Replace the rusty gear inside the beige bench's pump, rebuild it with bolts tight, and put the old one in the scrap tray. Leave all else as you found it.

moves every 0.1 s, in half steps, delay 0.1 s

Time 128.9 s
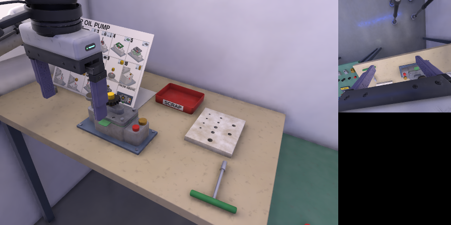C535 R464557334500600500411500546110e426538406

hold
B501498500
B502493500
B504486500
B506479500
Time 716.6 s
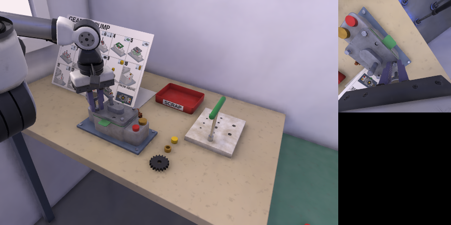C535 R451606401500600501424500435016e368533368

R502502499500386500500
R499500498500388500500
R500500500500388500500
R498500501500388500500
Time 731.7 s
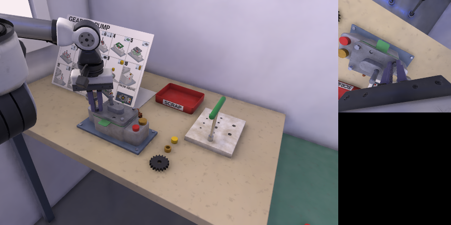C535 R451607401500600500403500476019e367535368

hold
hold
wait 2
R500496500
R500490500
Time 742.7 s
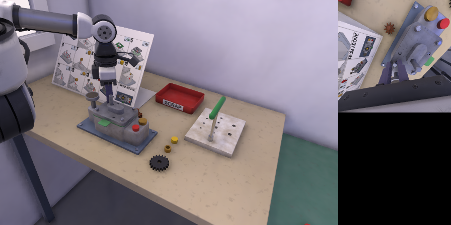C535 R458606415500600500526500404017e376534379

R500502500500386500500
R500500500500388500500
R501500497500388500500
R499500498500388500500
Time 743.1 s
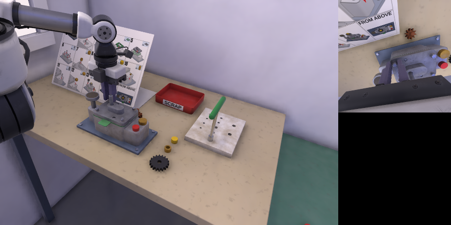C535 R458606414500600500592500460017e377531378

R498500501500388500500e502490499
R501500502500388500500
R500500500500386500500
R500500500500386500500
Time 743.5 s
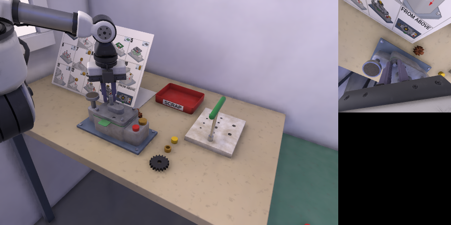C535 R458606414500600500593500537017e377528378

R500500500500388500500
R500500500500388500500
R498498501500390500500
R500498500500404500500e503488498
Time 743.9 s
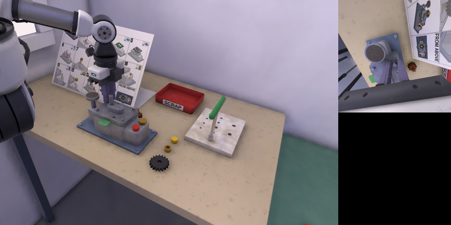C535 R458606414500600500538500592017e378524378

R499500498500426500500
R499500498500458500500
R500500500500484500500
hold
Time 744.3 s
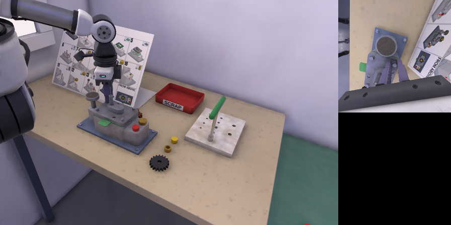C535 R458606414500600500495500600017e379522377

hold
R500500500500500500491
hold
hold
hold
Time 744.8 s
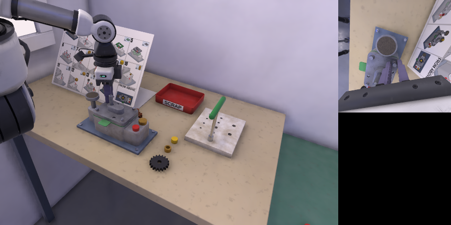C535 R458606414500600500494500600011e379522378

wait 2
R501502502500506500500
R500502500500528500500
R500502500500554500500
R500502500500582500500
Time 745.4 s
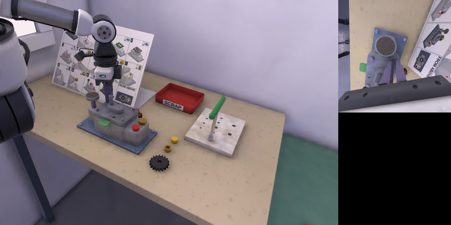C535 R458606414500600500502500600009e379523378

R500502500500600500500
R500502500500610500500
R502502499500612500500
R502502499500614500500e494524501
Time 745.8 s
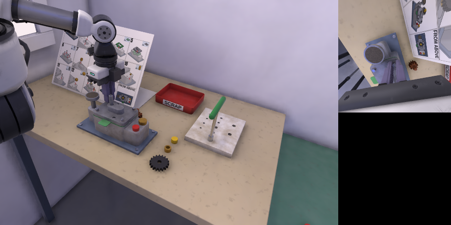C535 R458606414500600500562500578009e378525378

R502502499500614500500
R501502497500612500500
R501500497500612500500
R501500497500614500500
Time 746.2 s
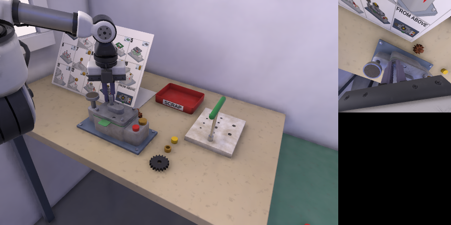C535 R458606414500600500599500511009e377529378

R501500497500614500500
R499500498498612501500
R499500498498612501500
R499500498498612501500
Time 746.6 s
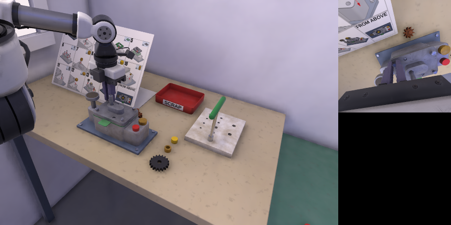C535 R458606414500600501577500436009e377532378

R499500498499612498500
R500500500500612500500
R500500500500612500500
R500500500498614501500e500518504
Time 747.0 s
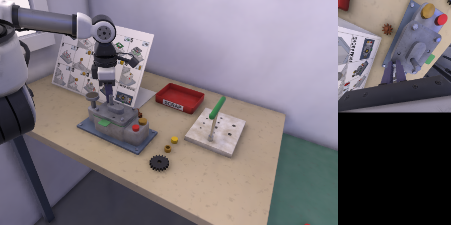C535 R458606414501600500519500402009e376534378

R500502500498614501500
R500502500500612500500
R500502500500612500500
R500502500500612500500
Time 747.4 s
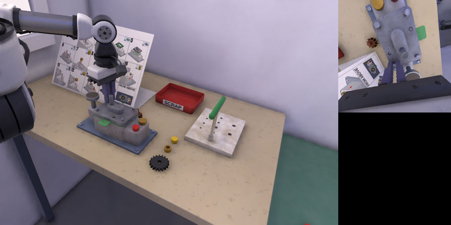C535 R458606414500600500435500424009e376537379

R499502503500612500500
R501502502500612500500
R501500502500610500500
R501500502500596500500
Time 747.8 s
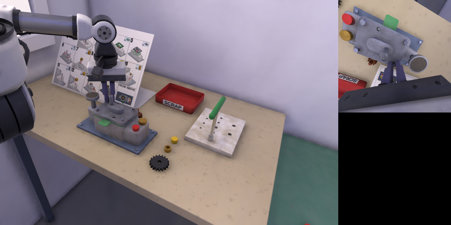C535 R458606414500600500400500492009e376538379

R501500502500576500500
R501500502502544499500
hold
hold
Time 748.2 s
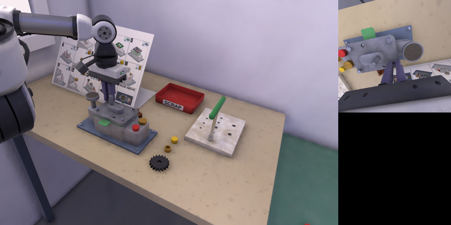C535 R458606414500600500411500545009e375539379

hold
R501500502500498500507
hold
hold
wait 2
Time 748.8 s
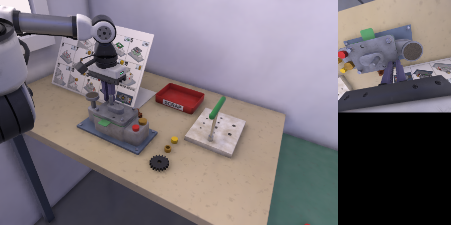C535 R458606414500600500411500546015e375539379

R500500500500500500500
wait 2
R500498500500486500500
R500498500500460500500
R500500500500430500500e500502500
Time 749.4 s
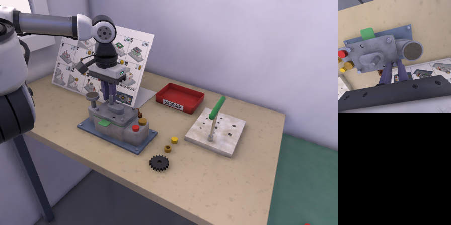C535 R458606414500600500410500543016e375539379

R500500500500406500500
R500500500500394500500
R500500500500388500500
R500500500500388500500
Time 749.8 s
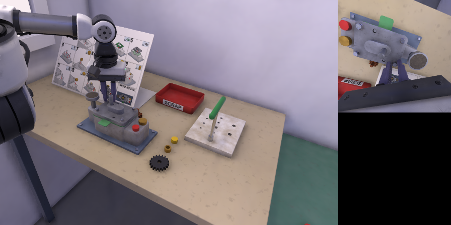C535 R458606414500600500401500485016e376538379

R500502500500388500500
R500502500500388500500
R500500500500386500500e499496498
R500500500500386500500
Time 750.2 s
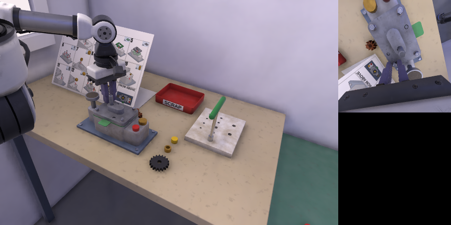C535 R458606414500600500441500419016e376536379

R499500498500388500500
R499500498500388500500
R502500499502388499500
R500502500500388500500
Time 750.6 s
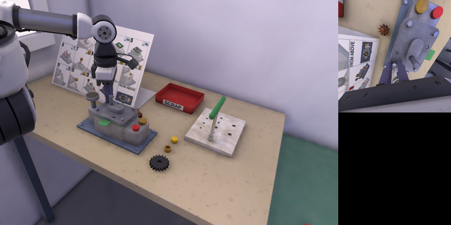C535 R458606414500600500507500400016e376534378

R500502500500388500500e501494502
R500500500500386500500
R500500500500386500500
R498500501500388500500
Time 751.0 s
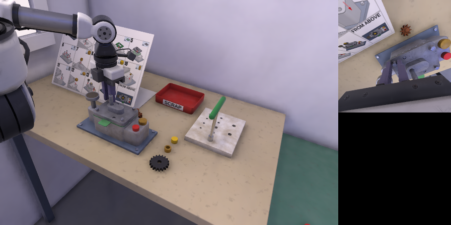C535 R458606414500600500582500443016e377532378

R500500500500388500500
R500500500500388500500
R502500499500388500500
R500500500500388500500
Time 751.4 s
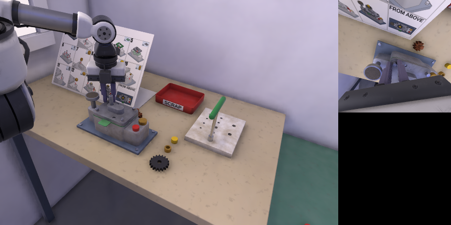C535 R458606414500600500600500509016e377529378

R500500500500388500500
R500500500500386500500e504488500
R500500500500386500500
R501500502500398500500
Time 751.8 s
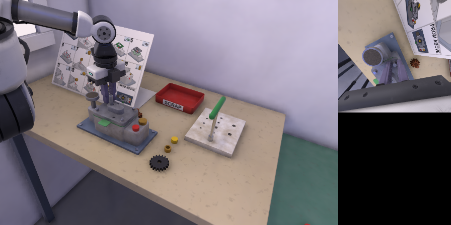C535 R458606414500600500556500583016e378526378

R501498502500414500500
R500498500500442500500
R500500500500472500500
hold
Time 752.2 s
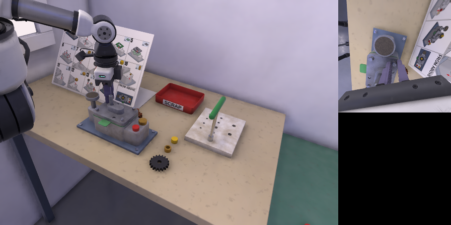C535 R458606414500600500498500600016e379523378

hold
hold
R500500500500500500492
hold
hold
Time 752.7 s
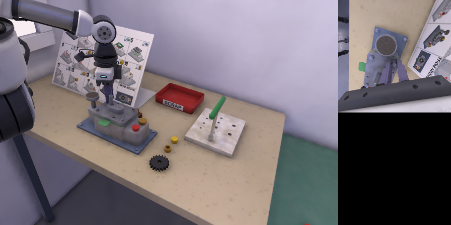C535 R458606414500600500495500600016e379522378

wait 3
R500500500500500500497
R500502500500500500506
R500502500500514500500
R500502500500540500500
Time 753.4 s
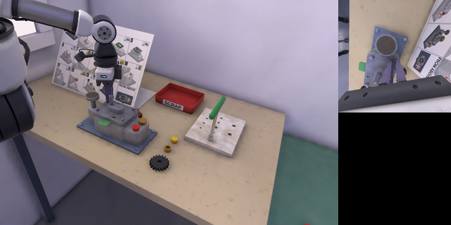C535 R458606414500600500495500600009e379522378

R497502499500568500500
R497502499500592500500
R498502501500608500500e494524501
R500502500501614502500
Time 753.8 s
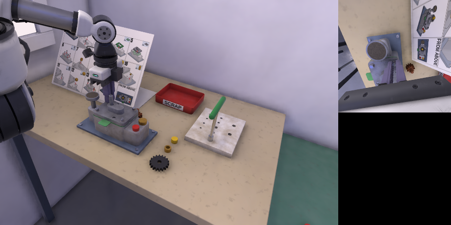C535 R458606414501600500545500589009e378524378

R500502500501614502500
R498502501500612500500
R498502501500612500500
R498502501500612500500
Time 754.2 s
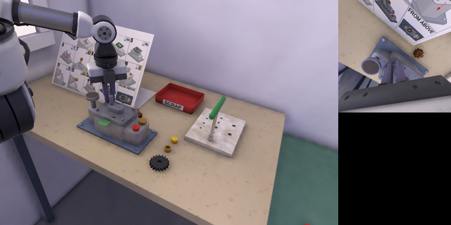C535 R458606414500600500595500530009e377528378

R500502500500612500500e496520500
R499502498500612500500
R499502498500614500500
R499502498500614500500
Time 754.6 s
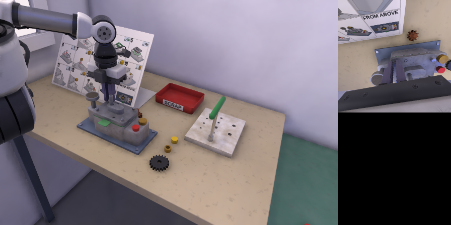C535 R458606414500600500588500453009e377531378

R499502498500612500500
R500500500500612500500
R500500500498612501500
R500500500498612501500
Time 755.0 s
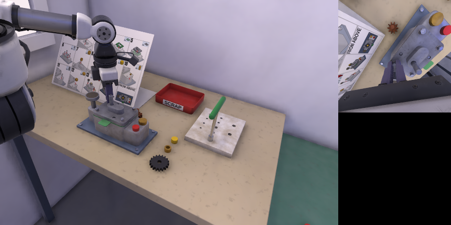C535 R458606414500600500528500404009e376533378

R499500498500612500500
R499500498500614500500
R499500498500614500500
R499500498498612501500e499516503
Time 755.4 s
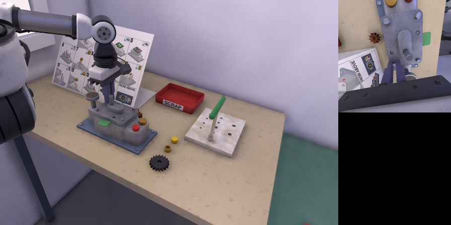C535 R458606414500600500451500413009e376535378

R499498498500612500500
R499498498500612500500
R499498498500614500500
R499498498498614501500
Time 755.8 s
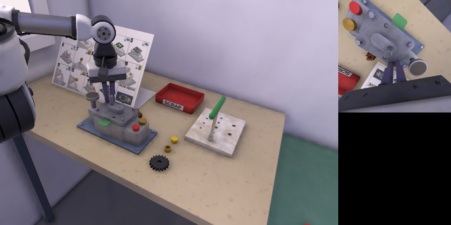C535 R458606414500600500404501473009e375538378

R499498498498604501500
R499498498501586502500
R497498499501558502500
R497498499500528500500
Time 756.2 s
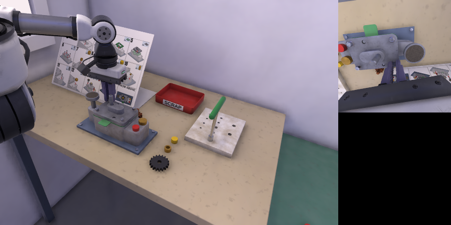C535 R458606414500600501408500539009e375539378

hold
hold
R500500500500500500500
hold
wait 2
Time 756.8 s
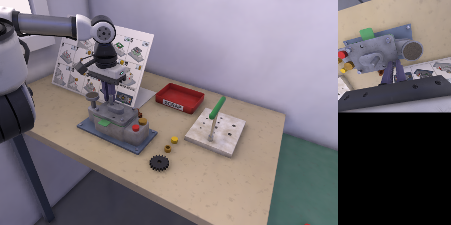C535 R458606414501600500411500546009e375539378

R500500500500500500515
R500500500500500500507
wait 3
R500500500500498500500
R499500498498496501500
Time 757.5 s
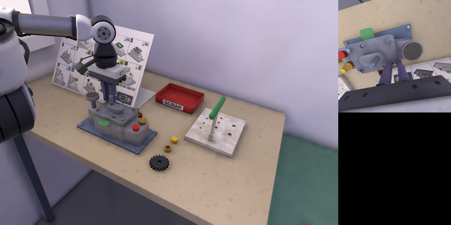C535 R458606414501600500411500546016e375539378

R499500498498478501500
R500500500500452500500
R500500500501422502500
R500500500500402500500
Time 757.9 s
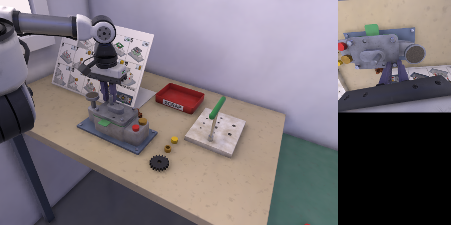C535 R458606414500600500403500525016e375539379

R500498500500392500500
R498498501500388500500
R500498500500388500500
R500500500500388500500
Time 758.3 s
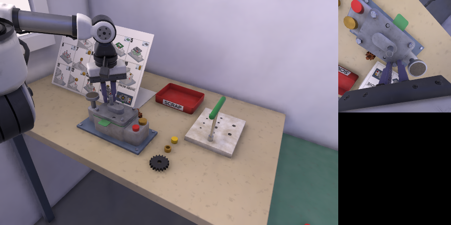C535 R458606414500600500413500451016e376536378

R500500500500386500500e500496500
R500500500500386500500
R502500499500388500500
R500502500500388500500
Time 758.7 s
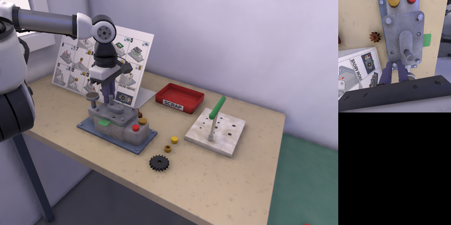C535 R458606414500600500474500403016e376535379

R501500502500388500500
R500500500500388500500
R500498500500388500500
R500500500500386500500
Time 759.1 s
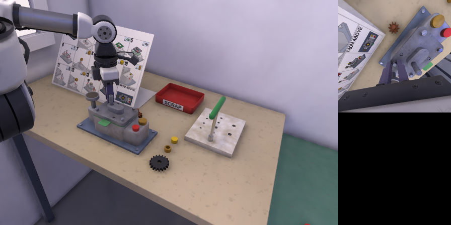C535 R458606414500600499550500413016e377532379

R500500500500386500500e501492497
R500500500500388500500
R500500500500388500500
R500500500501388502500
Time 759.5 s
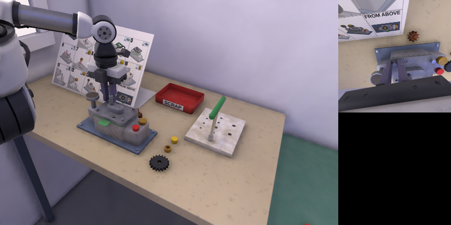C535 R458606414500600500597500475016e377530378

R500502500500388500500
R500500500500388500500e502488499
R498500501500386500500
R500500500500386500500
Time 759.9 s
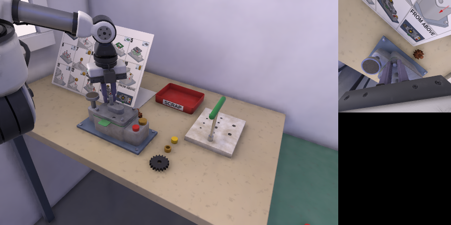C535 R458606414500600500586500552016e378527378

R500500500500388500500
R502498499500390500500
R502498499500402500500
R500500500500420500500e506490501
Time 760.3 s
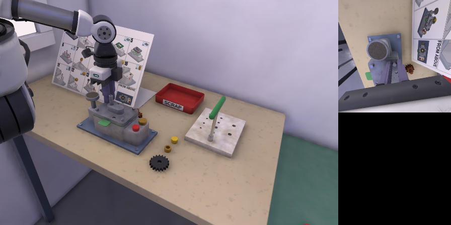C535 R458606414500600500524500597016e379523378

R500502500500450500500
hold
R500500500
hold
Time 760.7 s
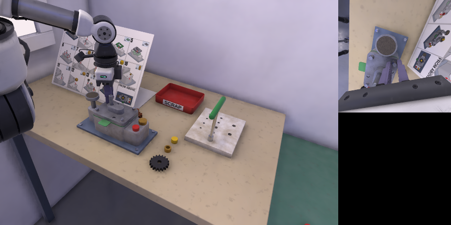C535 R458606414500600500495500600016e379521378

R500500500500500500492
R500500500
hold
hold
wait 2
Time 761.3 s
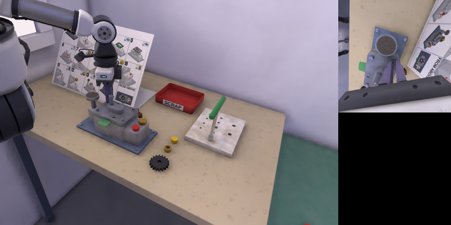C535 R458606414500600500495500600009e379521378

hold
R500500500500500500497
R500502500500502500500
R500502500500522500500
R498502501500548500500
R498502501500576500500
R500502500500598500500
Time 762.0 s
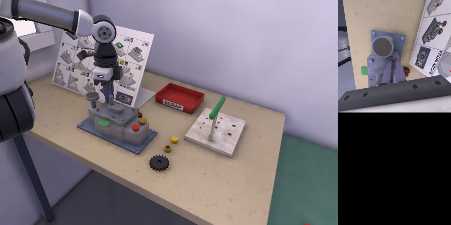C535 R458606414500600500510500599009e379522378

R500502500500610500500
R500502500500614500500
R500504500500614500500e494524501
R500502500500614500500
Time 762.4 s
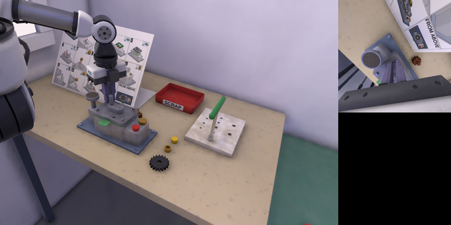C535 R458606414500600500580500560009e378525378

R500502500500614500500
R500502500500614500500
R500502500500614500500
R500502500500614500500
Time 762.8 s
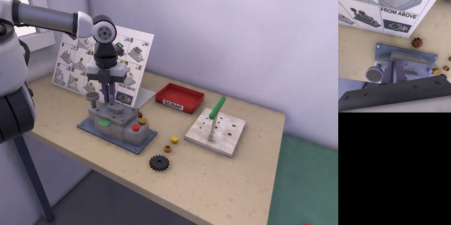C535 R458606414500600500599500485009e377529378

R500502500500614500500
R499502498500614500500
R499502498500612500500
R499502498500612500500
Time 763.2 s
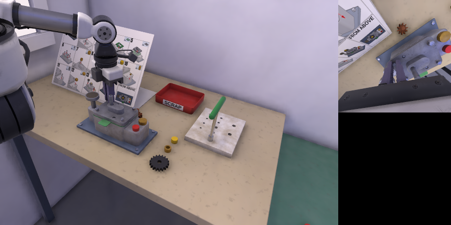C535 R458606414500600500558500419009e377531378

R499502498500612500500
R499502498500614500500e496520500
R501502497500614500500
R501502497498614501500
